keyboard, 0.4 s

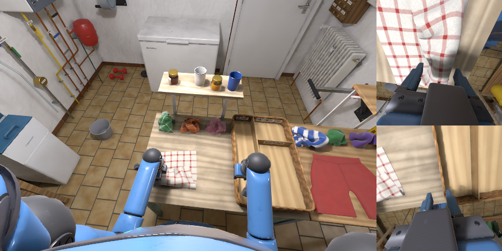R 239 746 251, 1 99 14, 99 0 -11, 34. L -148 852 292, 0 100 0, -10 0 -99, 78. Base. Head 6 54. Camera 918, 0 81 59, 100 0 0

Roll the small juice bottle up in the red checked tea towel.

L> f1 s1 i1 x4
